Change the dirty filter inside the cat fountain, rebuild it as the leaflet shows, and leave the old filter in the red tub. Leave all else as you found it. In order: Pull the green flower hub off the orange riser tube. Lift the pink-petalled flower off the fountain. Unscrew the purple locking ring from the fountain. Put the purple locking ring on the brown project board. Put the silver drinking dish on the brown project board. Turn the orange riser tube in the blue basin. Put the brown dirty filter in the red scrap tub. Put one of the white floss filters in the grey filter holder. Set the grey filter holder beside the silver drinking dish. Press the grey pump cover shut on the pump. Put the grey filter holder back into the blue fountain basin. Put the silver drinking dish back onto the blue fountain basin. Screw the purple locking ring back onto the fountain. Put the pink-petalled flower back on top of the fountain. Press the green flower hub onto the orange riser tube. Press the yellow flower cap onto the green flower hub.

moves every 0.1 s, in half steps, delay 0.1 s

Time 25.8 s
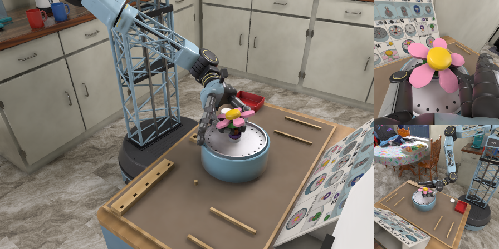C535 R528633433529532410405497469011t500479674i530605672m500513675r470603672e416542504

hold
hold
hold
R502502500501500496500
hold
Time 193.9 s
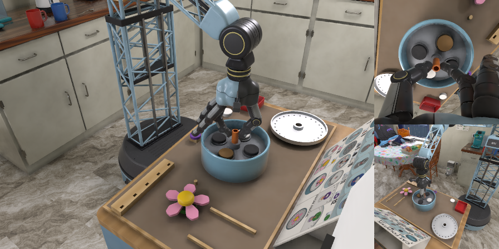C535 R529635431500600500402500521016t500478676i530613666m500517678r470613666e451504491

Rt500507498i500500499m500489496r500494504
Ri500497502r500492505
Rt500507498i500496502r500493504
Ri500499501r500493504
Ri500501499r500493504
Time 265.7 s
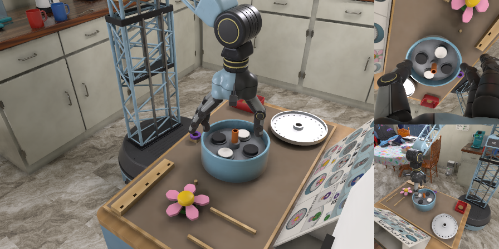C535 R525624422500600500402500521139t500418679i530598675m500580680r470597675e453497491

Rt500491497
Rt500495498
hold
Ri500506498r500506497
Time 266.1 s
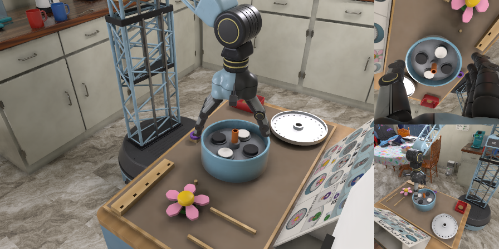C535 R525624422500600500402500521152t500408676i530590678m500590678r470590678e453497491

Ri500516492r500517492
Ri500522488r500517491
Ri500528482r500522487
Ri500519487r500518488
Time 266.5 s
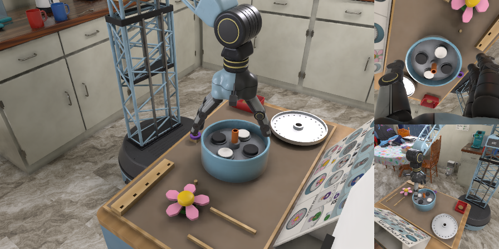C535 R525624422500600500402499521152t500408676i530607670m500590678r470605671e453497491

Ri500513490r500515489
Rr500509492
hold
Rt500502500m500498500
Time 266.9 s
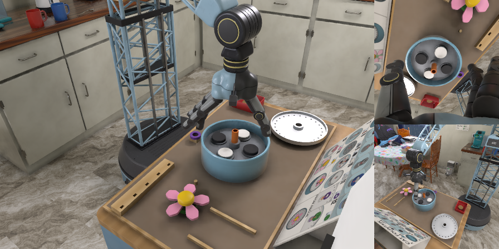C535 R525624422499600500402499521152t500407676i530625657m500590678r470621660e453497491

R501500504500496500500t500503500m500499500
R503500509500492500500t500503501i500498502m500495501r500503497
R504500511500490500500t500501500i500499500m500499500r500505495
R504500511500490500500t500504500m500496500r500505495
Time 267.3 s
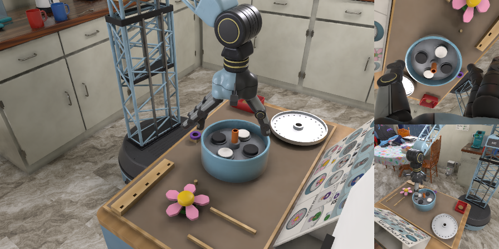C535 R525624423500600500402500518152t500410676i530624657m500587679r470619662e453496491

R506502513500490500500t500507500i500501499m500494500
R506502513500488498500t500510500m500491500
R505502515500486498500t500510499m500490499
R503502515500486500500t500509499m500490499
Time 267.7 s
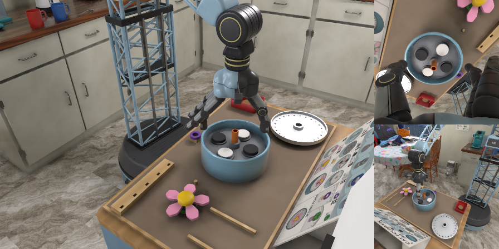C535 R527625425500600500401500510137t500418677i530622660m500579679r470619662e452496491

R505504515500486500500t500507499m500490499
R506506513500486500500t500506500m500490500
R504508511500486500500t500506500m500489500
R505508509500486500500t500507500m500488500
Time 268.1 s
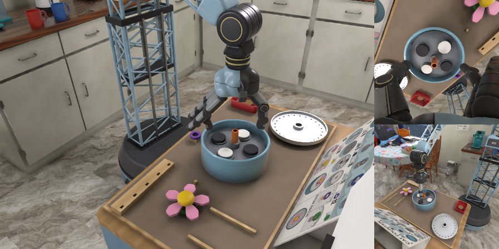C535 R527626428500600500400500500116t500427676i530623659m500566678r470619662e452496491

R505510509500488500500t500508500m500488500
R504512511500488500500t500508500m500488500
R505516509500488500500t500509500m500489500
R503518507500488500500t500509500m500488500
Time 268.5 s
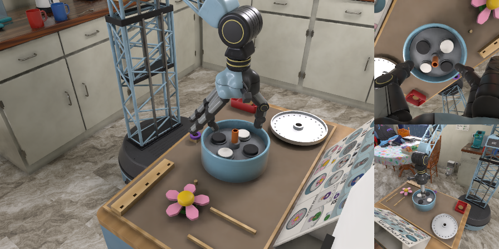C535 R528628430500600500400500491094t500435676i530623659m500552678r470619662e452497491

R503518505500490500500t500509500m500488500
R501518504500490500500t500509500m500488500
R499516504t500509500m500495500
R500516502t500509500m500495500
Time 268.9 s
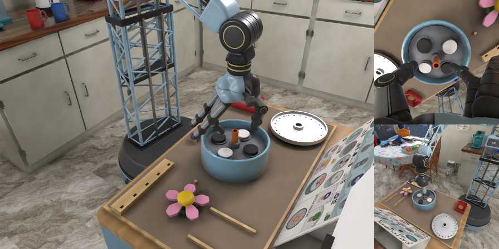C535 R529632431500600500401500483071t500444676i530623659m500539678r470619662e452500491

R500516500t500510500m500496500
R500516500t500511500m500495500
R500514500t500512500
R500512500t500512500
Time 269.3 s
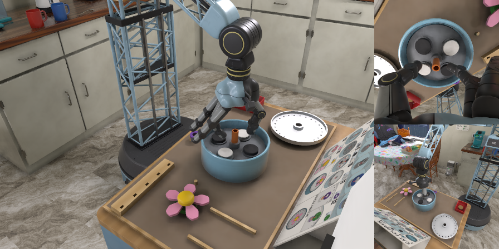C535 R529635431500600500401500483056t500455676i530623659m500534678r470619662e453502491

R500512500t500502499i500501499m500495499r500504496
R500512502t500501499i500502498m500499500r500506495
R500510502t500503500
R500508502t500502500m500499500
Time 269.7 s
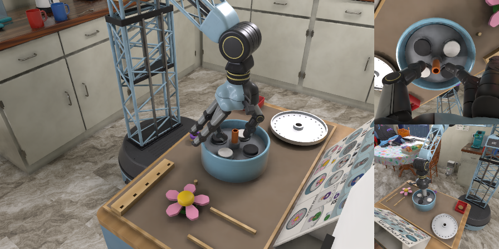C535 R529638431500600500401500483047t500461676i530622660m500531677r470620661e453504491

R500506500t500503500i500500499m500497500r500500499
Ri500503497m500500501r500501499
Rm500499500
Rt500503500i500503497m500498500r500498502
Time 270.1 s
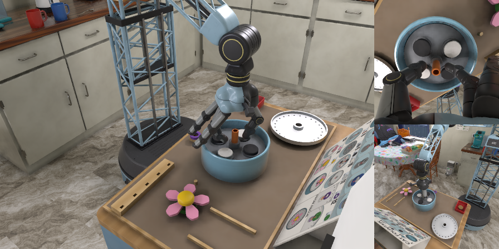C535 R529639431500600500401500483043t500464676i530620661m500530678r470624657e453505491

Ri500505496m500501500r500500499
Rt500502500
Rr500502498
Ri500504496
hold
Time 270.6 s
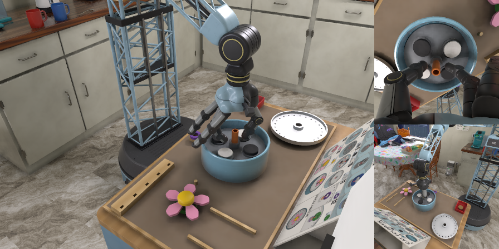C535 R529639431500600500401500483042t500466676i530622659m500531678r470625657e453505491

R500504502i500503497
R500508502i500504496
R500510502i500503497
R500510502i500504496
R500510502
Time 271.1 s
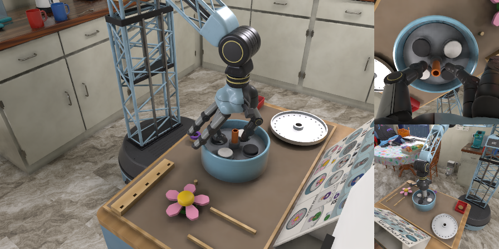C535 R529640432500600500401500483042t500466676i530621660m500531678r470624657e454506490

R500510502
R500508500
R500506500
R500504500
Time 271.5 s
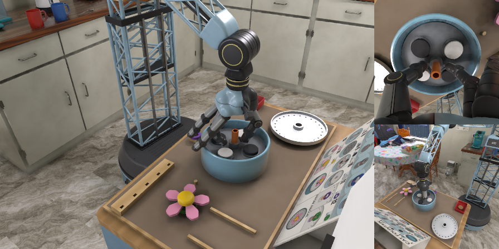C535 R528642432500600500401500483042t500466676i530621660m500531678r470624657e454507490

R500504502
hold
R502502500
R500502500
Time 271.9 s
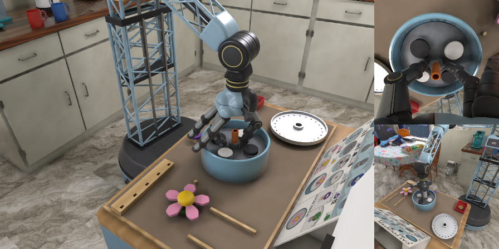C535 R528643432500600500401500483042t500466676i530621660m500531678r470624657e454507490

hold
R500502502
R502502500
R502504500
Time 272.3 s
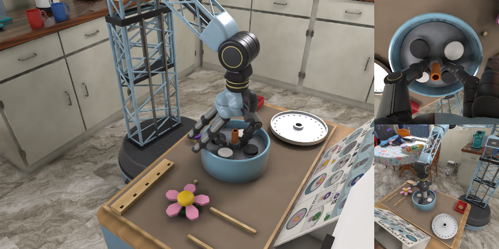C535 R528643432500600500401500483042t500466676i530621660m500531678r470624657e454508490

hold
R500500500
hold
Rm500501500
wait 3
Rt500502500i500503497m500498500
Rt500504500m500495500
Rt500504500
Rt500504500i500504496m500496500
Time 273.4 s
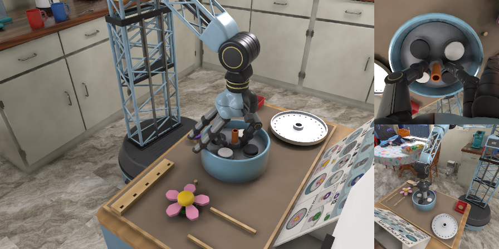C535 R529643432500600500401500483036t500469676i530620661m500528678r470624657e454508490

Rt500504500m500496500
Rt500504500m500496500
Rt500501500m500499500
Rt500502499i500502498m500496499r500496503
Ri500500499r500494505
Rt500503499i500499501m500495499r500494505
Rr500495504
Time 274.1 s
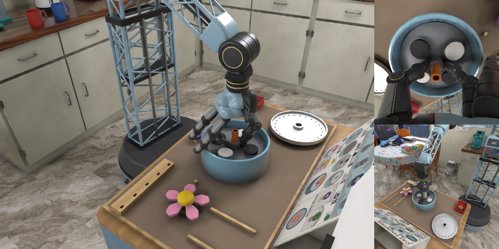C535 R529643432500600500401500483031t500471675i530616664m500525678r470620661e454508490

Ri500501499r500494504
Rr500494504
hold
R500498502i500498502r500497502
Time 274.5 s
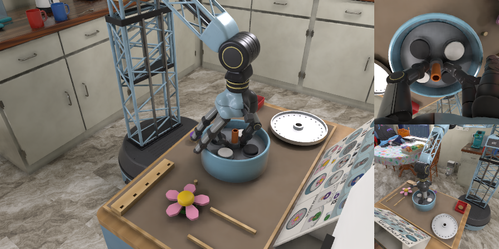C535 R529643432500600500401500483031t500471675i530617663m500525678r470613665e454508490

Ri500496503r500498502
R500496500
R500494500i500499500r500498502
R500492500i500499500
R500490500i500498501
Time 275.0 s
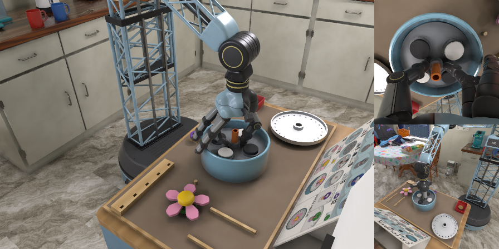C535 R529643432500600500401500483031t500471676i530613666m500525678r470611667e454507490

R500488500
R500488500
R498488500
R498490500
